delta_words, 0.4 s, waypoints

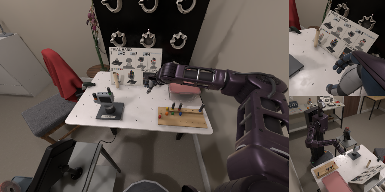R 16 395 437, -32 95 -2, -11 -1 99, 34, tips 13 16 104, 20 62 105, 5 62 105, -8 34 55, -18 33 49. Base. Head -14 46. Camera 612, 0 72 70, 100 0 0

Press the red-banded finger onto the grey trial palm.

R right 158 down 54 near 4 cw 13 tipleft 1t500500500i500500500m500500500r500500500l500500500 B500500500
